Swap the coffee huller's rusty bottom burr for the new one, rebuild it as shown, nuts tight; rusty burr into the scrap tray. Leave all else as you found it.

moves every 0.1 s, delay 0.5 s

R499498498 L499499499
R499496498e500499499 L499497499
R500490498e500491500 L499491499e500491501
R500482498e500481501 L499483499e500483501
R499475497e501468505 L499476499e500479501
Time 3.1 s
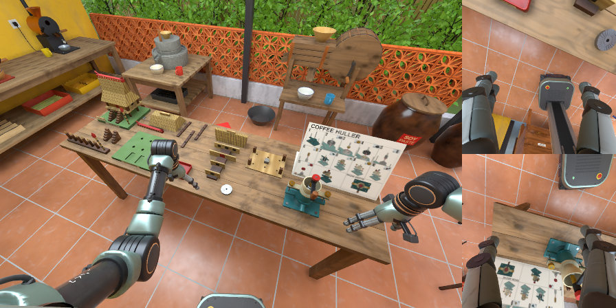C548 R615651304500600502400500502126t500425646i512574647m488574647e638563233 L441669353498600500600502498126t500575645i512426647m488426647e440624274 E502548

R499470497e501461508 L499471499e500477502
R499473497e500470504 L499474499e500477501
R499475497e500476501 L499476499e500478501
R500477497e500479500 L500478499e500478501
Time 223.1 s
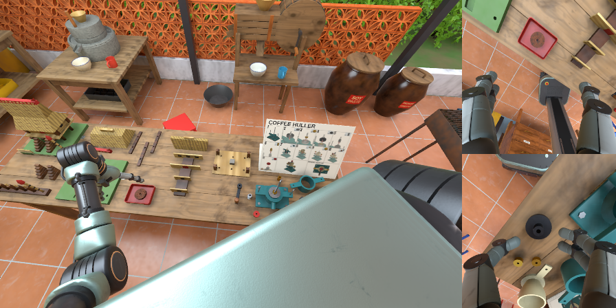C558 R589714302502600502435500576072t500455643i512545644m488544644e611601250 L390666314499600499590502544126t500575645i512426647m488426647e426620245 E474557

Rt500512500i500488500m500488500
Rm500488500
Rt500510499i500490499m500489499
Rt500507500i500490500m500489500
Rt500506500i500489500m500488500
Rt500505500i500488500m500488500
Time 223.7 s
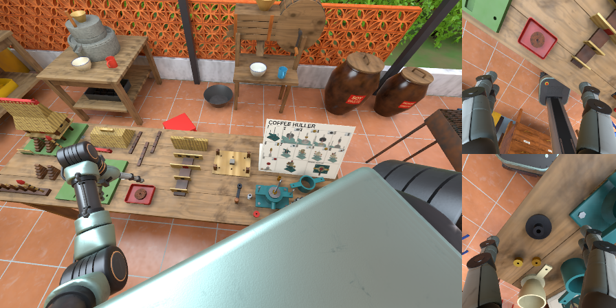C558 R589714302502600502435500576126t500426646i512573647m488573647e611601250 L390666314499600499590502544126t500575645i512426647m488426647e426620245 E474557

Rt500506500i500489500m500488500
Rt500507500i500489500m500488500
Rt500508500i500488500m500488500
Rt500509500i500488500m500488500
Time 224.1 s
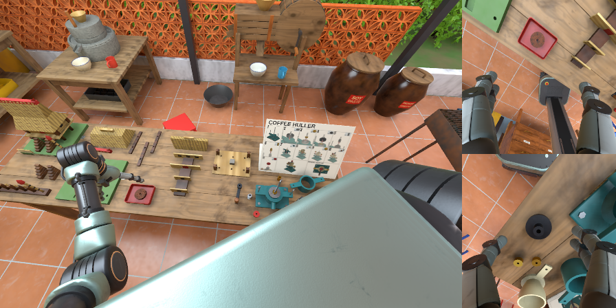C558 R589714302502600502435500576101t500440646i512558647m488558646e611601250 L390666314499600499590502544126t500575645i512426647m488426647e426620245 E474557

Rt500509500i500488500m500488500
Rt500509500i500488500m500489500
Rt500509500i500495500m500495500
Rt500511500i500494500m500496500
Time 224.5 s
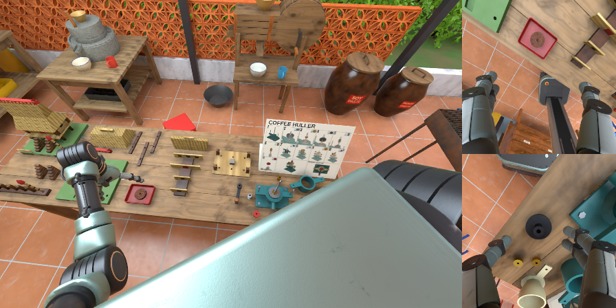C558 R589714302502600502435500576081t500446646i512545647m488543647e611601250 L390666314499600499590502544126t500575645i512426647m488426647e426620245 E474557

Rt500512500
Rt500502500i500498500
Rt500504499i500495499m500495499
Rt500505500i500499500m500499500
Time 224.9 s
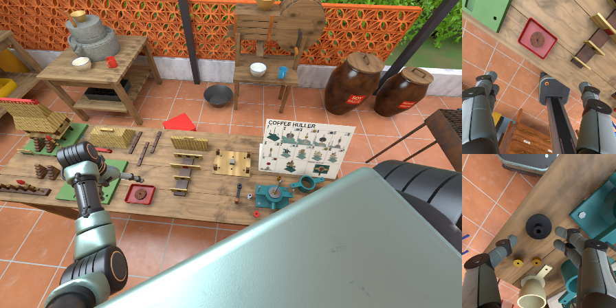C558 R589714302502600502435500576057t500457646i512531647m488530647e611601250 L390666314499600499590502544126t500575645i512426647m488426647e426620245 E474557

Rt500507499i500496499m500497499
Rt500512497i500493498m500493498
Rt500501500i500501500m500501500
R500501499m500503501
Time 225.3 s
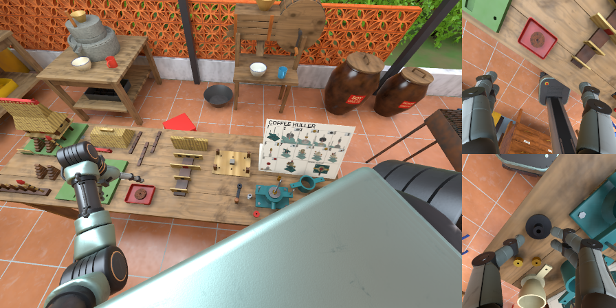C558 R589714302502600502435500576042t500468646i512526647m488526647e611601250 L390666314499600499590502544126t500575645i512426647m488426647e426620245 E474557

R500507499i500505501
R501514499
R501516499
R500514499
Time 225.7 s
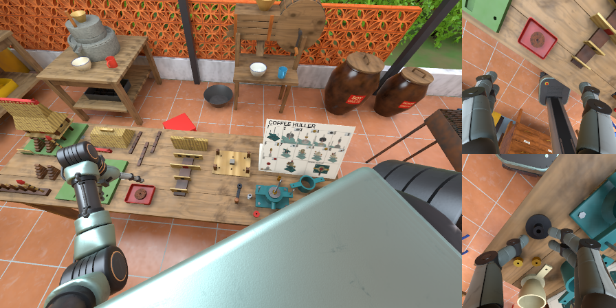C558 R589714302502600502435500576027t500477644i512521645m488521645e611601250 L390666314499600499590502544126t500575645i512426647m488426647e426620245 E474557

R500510499
R500507499
R499504499
R499502499
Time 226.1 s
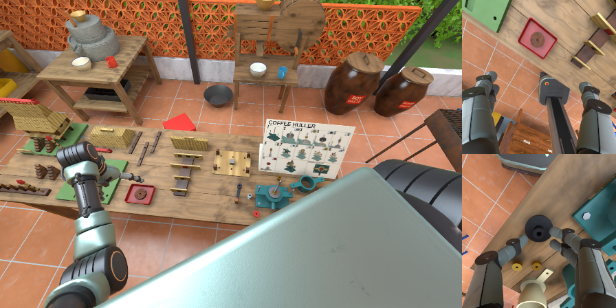C558 R589718302502600502435500576035t500473646i512525646m488525647e609604249 L390666314499600499590502544126t500575645i512426647m488426647e426620245 E474557

hold
hold
Rt500504500i500496500m500496500
Rt500505500m500495500
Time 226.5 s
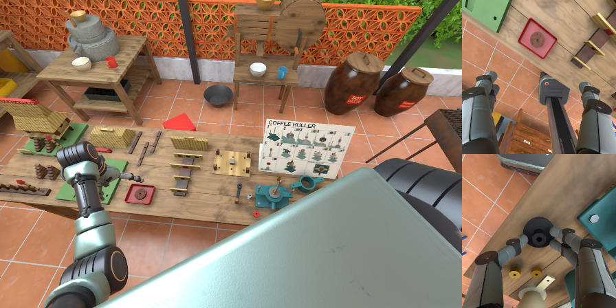C558 R589722302502600502435500576035t500473646i512525646m488525647e605608249 L390666314499600499590502544126t500575645i512426647m488426647e426620245 E474557

Rt500505500i500496500m500495500
Rt500505500i500496500m500495500
R500500499t500505500i500496500m500495500
Rt500505500i500496500m500495500
Rt500505500i500496500m500495500
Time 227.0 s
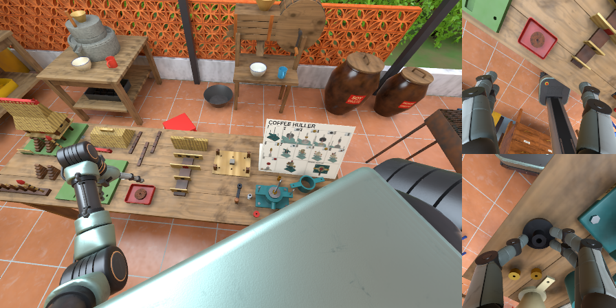C558 R589723302502600502435500576032t500475646i512524646m488524647e604609249 L390666314499600499590502544126t500575645i512426647m488426647e426620245 E474557

Rt500501500i500496500m500495500
Ri500496500m500495500
Ri500496500m500495500
Ri500495500m500494500
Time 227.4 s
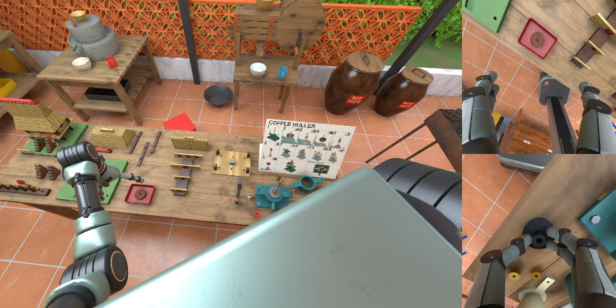C558 R589723302502600502435500576021t500481646i512519646m488518647e604609249 L390666314499600499590502544126t500575645i512426647m488426647e426620245 E474557

Ri500495500m500500499
Rt500505498i500498499m500497498
Rt500512496i500495498m500494497
Rt500517493i500491495m500489495
R500497499t500517493i500489495m500488495
R498486500i500488495
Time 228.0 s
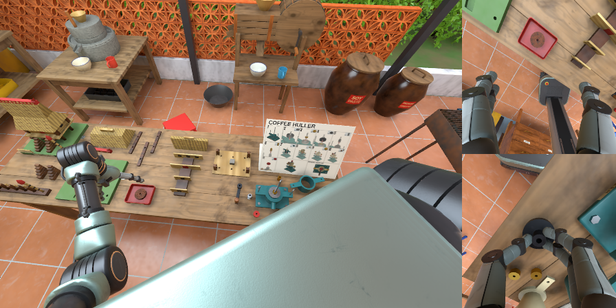C558 R589723302502600502435500576014t500481646i512513647m488511647e604609249 L390666315499600499590502544126t500575645i512426647m488426647e426620245 E474557

R496474502
R491463503
R484456505
R479455507
R476455509501500501500
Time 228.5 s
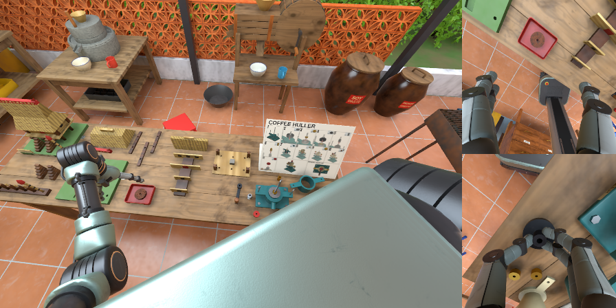C558 R589723302502600502435500576011t500484645i512513646m488510646e604609249 L390666314499600499590502544126t500575645i512426647m488426647e426620245 E474557

R475455510
R476456510
R475456511
R474457512
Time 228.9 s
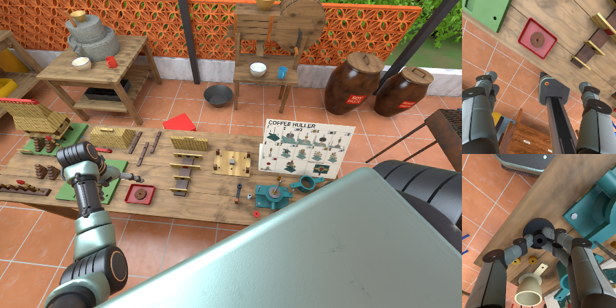C558 R585709304502600502435500576010t500484645i512513646m488510646e613600251 L390666314498600499590502544126t500575645i512426647m488426647e426620245 E474557

R473456514501500501500
R473456515
R473460518
R475466522
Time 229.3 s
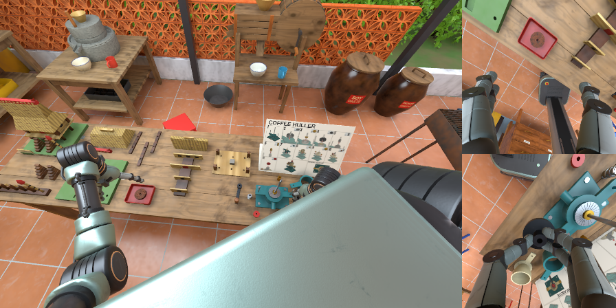C558 R575690308502600503435499576010t500484645i512513646m488510646e621589261 L390666314499600499590502544126t500575645i512426647m488426647e426620245 E474557

R481482523
R486497521
R491505514
R497507506501500500500
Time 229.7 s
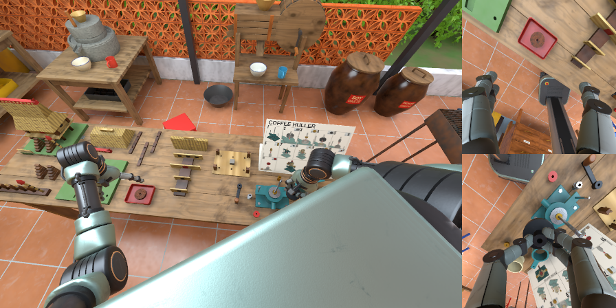C558 R564671315501600504435498576010t500484645i512513646m488510646e623579276 L390666314498600499590502544126t500575645i512426647m488426647e426620244 E474557

R500506501
R500503499
hold
R500499498
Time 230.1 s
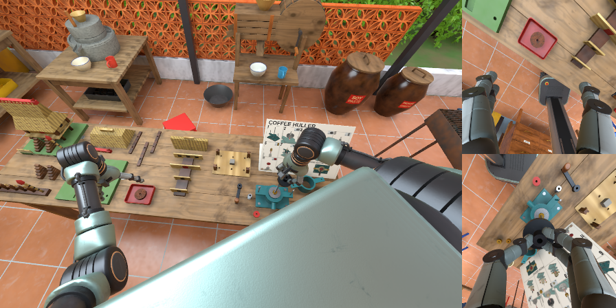C558 R555663325501600503435498576010t500484645i512513646m488510646e616595275 L390666314498600499590502544126t500575645i512426647m488426647e426620244 E474557

hold
hold
hold
hold
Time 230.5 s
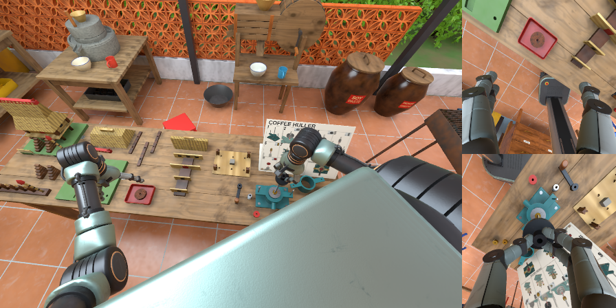C558 R554666327501600504435498576010t500484645i512513646m488510646e611601272 L390666314499600499590502544126t500575645i512426647m488426647e426620244 E474557

R499498498t500514494i500487494m500489496
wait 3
R500499499
R501501499499500501500
R501503499
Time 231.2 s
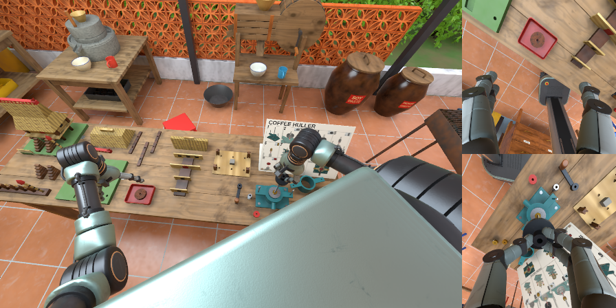C558 R554667327501600504435497576010t500484645i512513646m488510646e611601272 L390666314499600499590502544126t500575645i512426647m488426647e426620244 E474557

R500503500
R499502500
R499501499
R499502498
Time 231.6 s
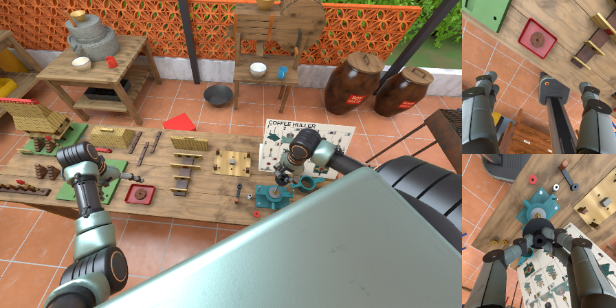C558 R554667327500600504435497576010t500484645i512512646m488510646e611602272 L390666314499600499590502544126t500575645i512426647m488426647e426620244 E474557

R499502498
hold
R500499499
hold
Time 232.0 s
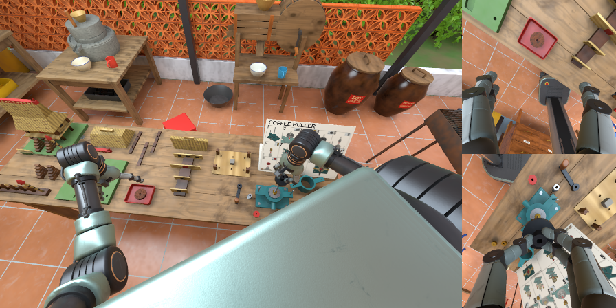C558 R554669327500600503435498576010t500484645i512512646m488510646e610603271 L390666314499600499590502544126t500575645i512426647m488426647e426620244 E474557

hold
R500510499
R501522500501500499500
R499529499504500496500
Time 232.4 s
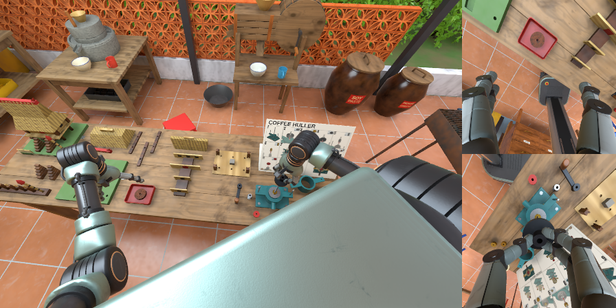C558 R554670327500600503435498576010t500484645i512512646m488510646e609604270 L390666314498600499590502544126t500575645i512426647m488426647e426620244 E474557

R498529498508500491500
R497529497510501488500
R497529497511501487500
R497528497512501486500
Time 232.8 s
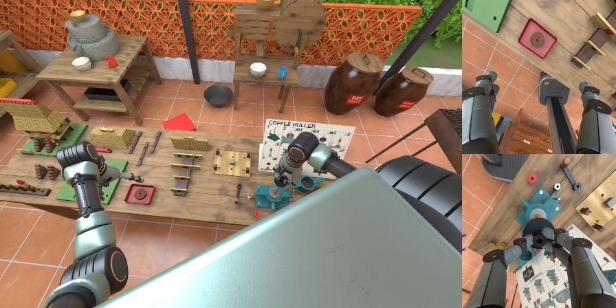C558 R554674327500600503435498576010t500484645i512512646m488510646e608606269 L390666314499600499590502544126t500575645i512426647m488426647e426620244 E474557

R498526498511500487500
R499522499507500492500t500515494i500489496
R500520499
R501516500501500499500
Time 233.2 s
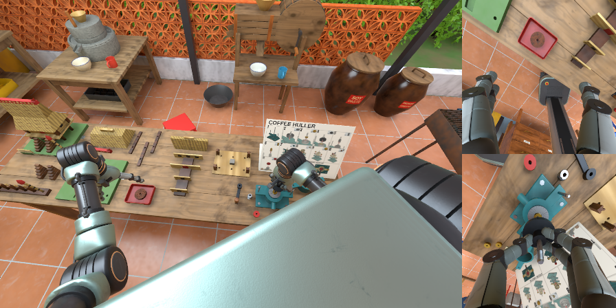C558 R554687327513598514436498577010t500484645i512512645m488510646e592619256 L390666314499600499590502544126t500575645i512426647m488426647e426620245 E474557

R501511500
R501507500i500491497m500489495
R501505500t500512495i500493498m500492496
Rt500504499i500498500m500497499
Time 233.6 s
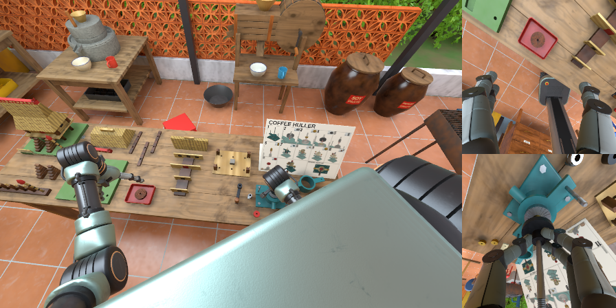C558 R554697327527593525436498577010t500483645i512511644m488510647e574626245 L391666315499600499590502544126t500575645i512426647m488426647e426620245 E474557

Rt500499500i500501500m500501500
Rt500498500i500502500m500502500
Rt500497500i500504501m500504500
Rt500496500i500505501m500504500
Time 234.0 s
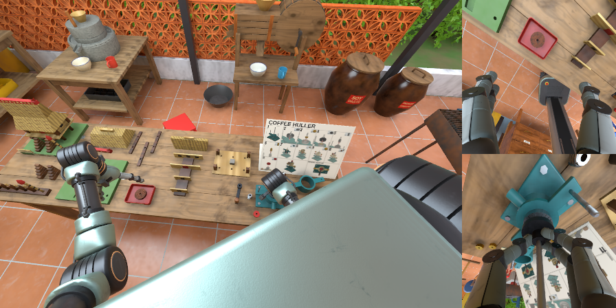C558 R553702327527593525436498576010t500483645i512511644m488510647e572626245 L390666315499600499590502544126t500575645i512426647m488426647e426620245 E474557

Rt500490500i500515502m500515499
Rt500489500i500518503m500512500
Rt500490500i500519503
Rt500493500i500517503m500503500
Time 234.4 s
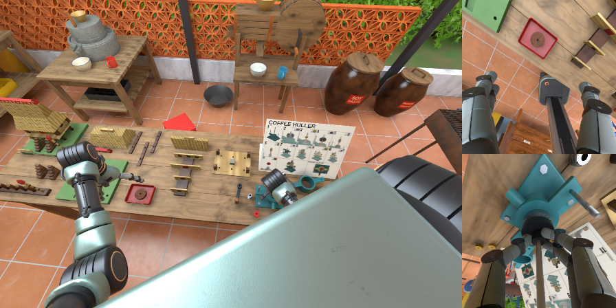C558 R553702327528593526435498576014t500481646i512511644m488512647e572626245 L390666315499600499590502544126t500575645i512426647m488426647e426620245 E474557

R501501499t500502500i500515503
Rt500505500i500513502
Ri500497500
Ri500491499
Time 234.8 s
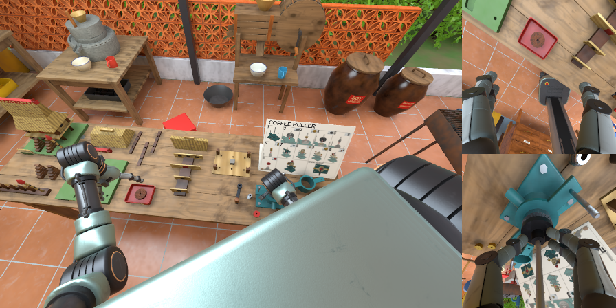C558 R554702327528592526435498576034t500472646i512521645m488524647e572627245 L390666315499600499590502544126t500575645i512426647m488426647e426620245 E474557

Ri500490499
hold
Rt500503499i500498499m500497499
Rt500507498i500496499m500496499
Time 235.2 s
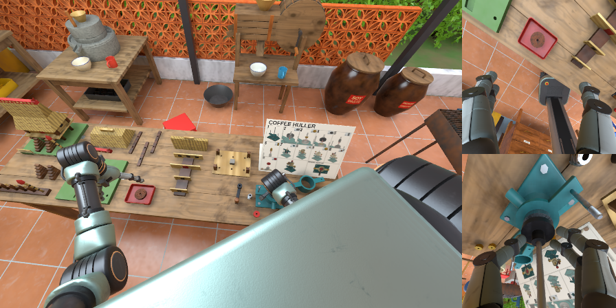C558 R554702327528593526436498576042t500471646i512536647m488525647e571626245 L390666314499600499590502544126t500575645i512426647m488426647e426620245 E474557

Rt500504499i500499499
R501500500i500499500
hold
hold
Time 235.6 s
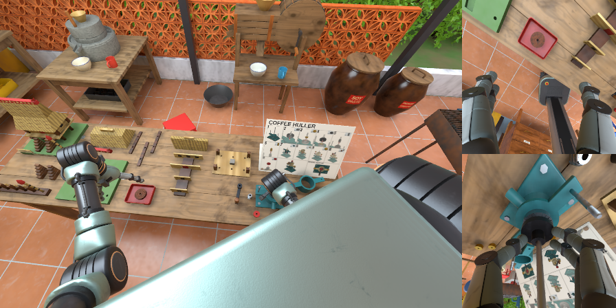C558 R554702327528592526436498576037t500473646i512528647m488525647e572626245 L390666314499600499590502544126t500575645i512426647m488426647e426620245 E474557

R500488499
R498475498
R489469491498503503500t500498501i500498501m500504501
R478471484495505506500t500497501m500505501
R467481480494506507500i500499500
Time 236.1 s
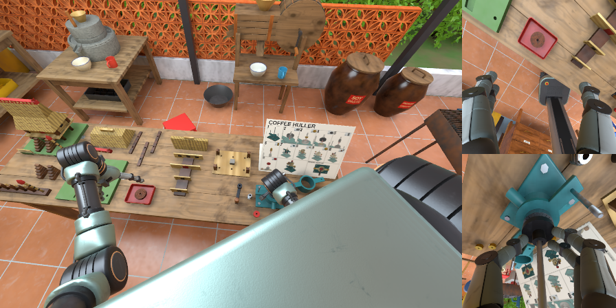C558 R554702327528593526436498576034t500474645i512528646m488521646e572626245 L390666314499600499590502544126t500575645i512426647m488426647e426620245 E474557

R460493481494507508500t500498500
R457509485494507508500m500501500
R459522491494507508500
R469532503494506508500
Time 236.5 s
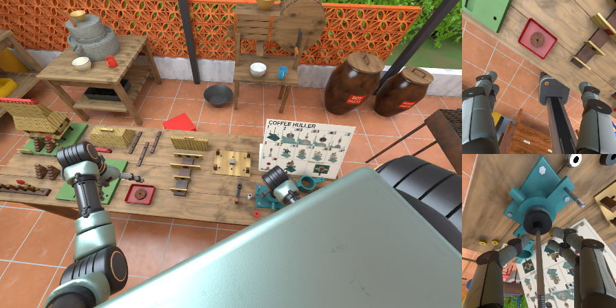C558 R552694325526593524437498578031t500476645i512527646m488522646e573626243 L390666314499600499590502544126t500575645i512426647m488426647e426620244 E474557

R479537513494506508500
R490534517495505507500
R496527517497504506500
R500518512498503505500
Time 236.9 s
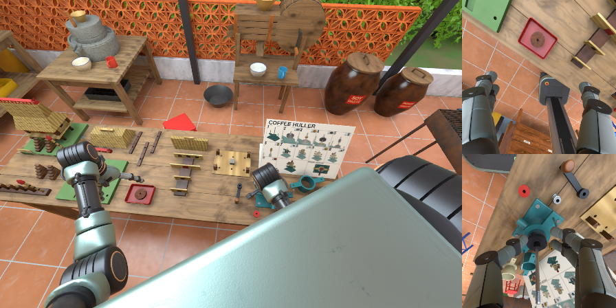C558 R535691318517598514445498583036t500473646i512526647m488526647e559628240 L390666315499600499590502544126t500575645i512426647m488426647e426620245 E474557

R501510507499502503500
R501505504499501502500
R500502502
R500501501
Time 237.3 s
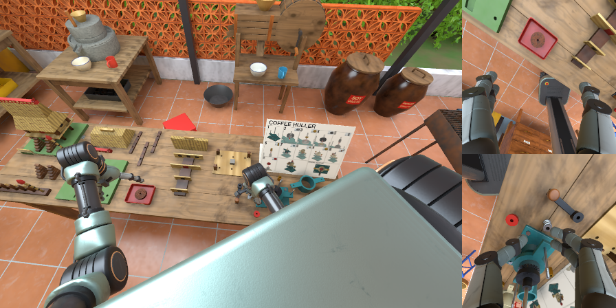C558 R525706321508600504453500588036t500473646i512526647m488526647e554630251 L391666314499600499590502544126t500575645i512426647m488426647e426620245 E474557

hold
hold
hold
R502508500
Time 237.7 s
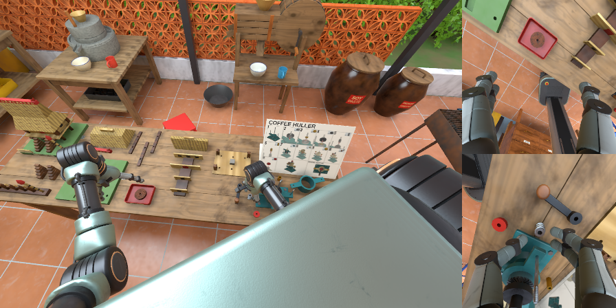C558 R525712326503600501456500590036t500473646i512526647m488526647e556631258 L391666314499600499590502544126t500575645i512426647m488426647e426620244 E474557

R502517501
R502518500
R501514500
R501510499
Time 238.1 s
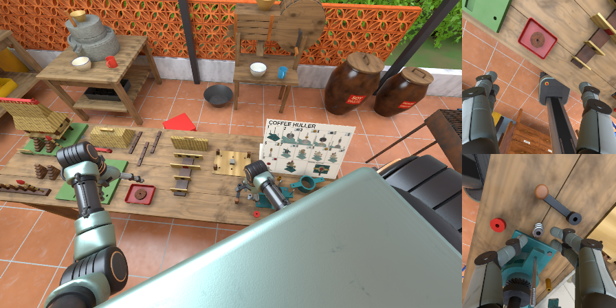C558 R525712326503600501456500590036t500473646i512526647m488526647e556631258 L391666314499600499590502544126t500575645i512426647m488426647e426620244 E474557

R501507499
R500504498
R500502498
hold
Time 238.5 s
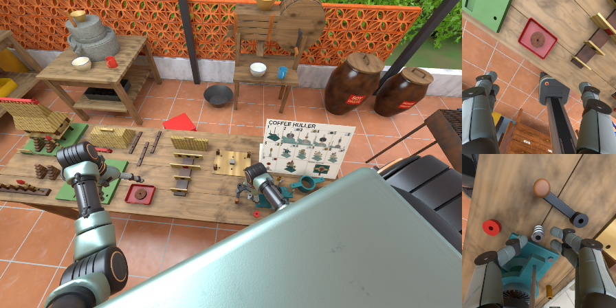C558 R525719326503600501455500590036t500473646i512526647m488526647e555631260 L391666314499600499590502544126t500575645i512426647m488426647e426620244 E474557

hold
Rt500504500i500496500m500495500
Rt500505500i500495500
Rt500505500m500495500
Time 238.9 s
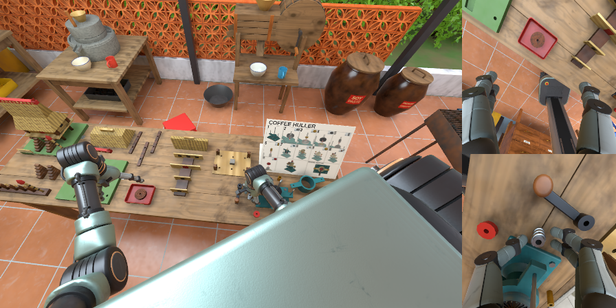C558 R525722326503600501455500590036t500473646i512526647m488526647e554631261 L391666314499600499590502544126t500575645i512426647m488426647e426620244 E474557

Rt500505500i500495500m500494500
Rt500505500i500495500m500494500
Rt500505500i500495500m500494500
Rt500505500i500495500m500494500
Rt500505500i500495500m500494500
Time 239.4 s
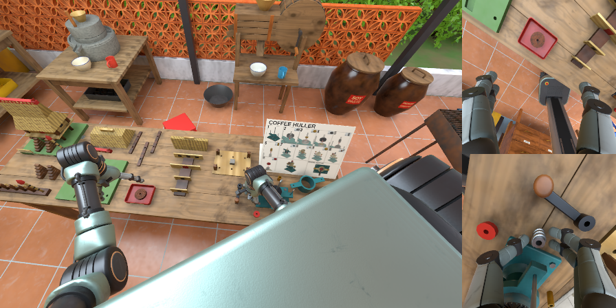C558 R525722326503600501455500590029t500476645i512522647m488522647e554631261 L391666314499600499590502544126t500575645i512426647m488426647e426620244 E474557

Rt500500499i500500499m500497500
Rt500506497i500496498m500495498
Rt500513495i500491497m500491496
Rt500515494i500489496m500490495
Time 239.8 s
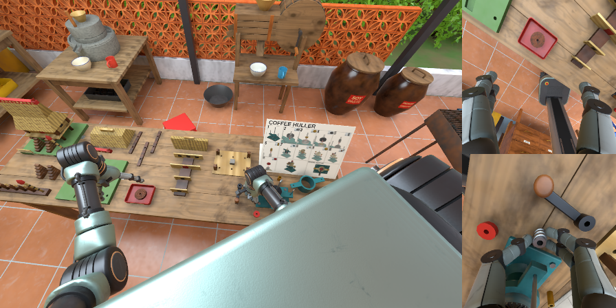C558 R525722326503600501456500590018t500481646i512517647m488516647e554631261 L391666314499600499590502544126t500575645i512426647m488426647e426620244 E474557

Rt500511496i500491497m500493497
Ri500490496
hold
Rm500495498
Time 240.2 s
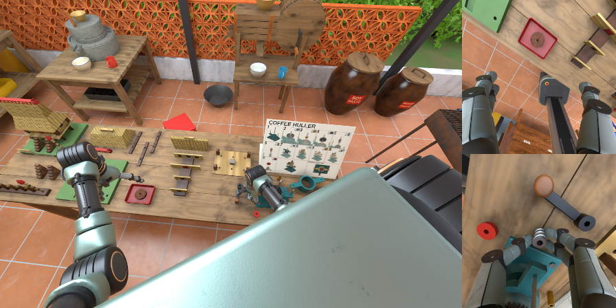C558 R525722326503600501456500590016t500482645i512516646m488514647e554631261 L391666314499600499590502544126t500575645i512426647m488426647e426620244 E474557

hold
hold
R500485499
R499471499
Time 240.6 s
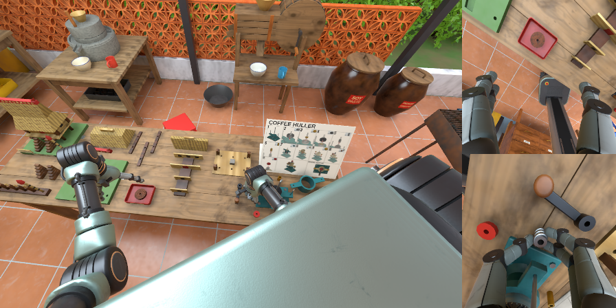C558 R525722326503600501455500590013t500484645i512517646m488512646e554631261 L391666314499600499590502544126t500575645i512426647m488426647e426620244 E474557

R499458499
R499450499t500512496i500488496m500494498
R500446499500497500500t500513494i500487495m500492497
R502447499500494500500t500515494i500486495m500491497
R509447499500493500500
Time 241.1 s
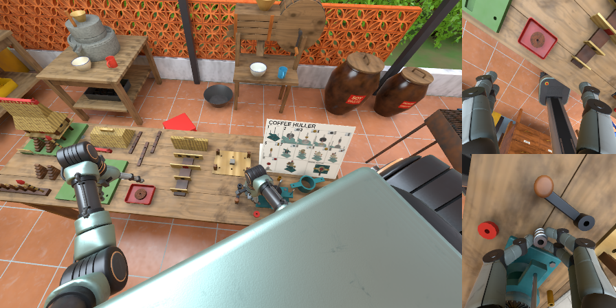C558 R525720326503600501455500590013t500484645i512517646m488512646e555631260 L391666314499600499590502544126t500575645i512426647m488426647e426620244 E474557

R516446500501493500500i500485495
R524448500501494501500
R530452499500494501500
R533462499500494500500
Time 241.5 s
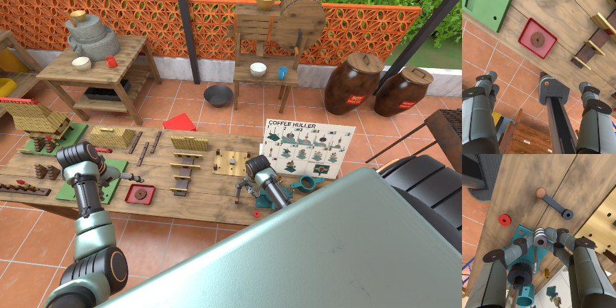C558 R525700326502600502454500589013t500485645i512517646m488512646e558630256 L391666314499600499590502544126t500575645i512426647m488426647e426620245 E474557

R533473500500495500500
R532478500500496500500
R531485501500496500500
R530492501500496500500
